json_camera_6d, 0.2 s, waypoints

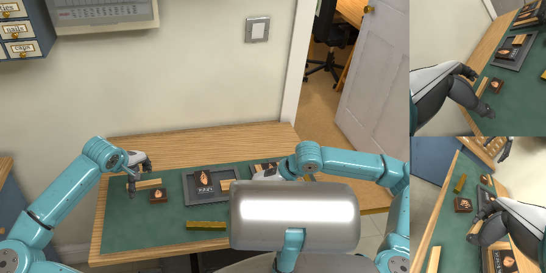R 179 196 997, 3 78 63, -94 -19 28, 37, tips 15 20 124, 21 61 124, 3 83 126. L -190 131 949, 3 78 63, -29 61 -74, 89, tips 15 5 125, 21 -99 126, 4 -99 125. Camera 1729, -3 -77 -63
{"right": {"position": [0.179, 0.196, 0.997], "rotation": [-0.336, 0.601, -0.725, -0.941, -0.189, 0.280], "gripper": 0.037, "thumb": [0.015, 0.020, 0.124], "index": [0.021, 0.061, 0.124], "middle": [0.003, 0.083, 0.126]}, "left": {"position": [-0.190, 0.131, 0.949], "rotation": [0.957, 0.161, -0.241, -0.289, 0.610, -0.738], "gripper": 0.089, "thumb": [0.015, 0.005, 0.125], "index": [0.021, -0.099, 0.126], "middle": [0.004, -0.099, 0.125]}}

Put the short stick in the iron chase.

{"right": {"position": [0.148, 0.183, 0.999], "rotation": [-0.261, 0.615, -0.744, -0.965, -0.141, 0.222], "gripper": 0.022, "thumb": [0.015, 0.046, 0.116], "index": [0.021, 0.061, 0.124], "middle": [0.005, 0.057, 0.120]}, "left": {"position": [-0.190, 0.131, 0.950], "rotation": [0.958, 0.159, -0.239, -0.286, 0.610, -0.739], "gripper": 0.090, "thumb": [0.015, 0.005, 0.125], "index": [0.021, -0.099, 0.126], "middle": [0.004, -0.099, 0.125]}}
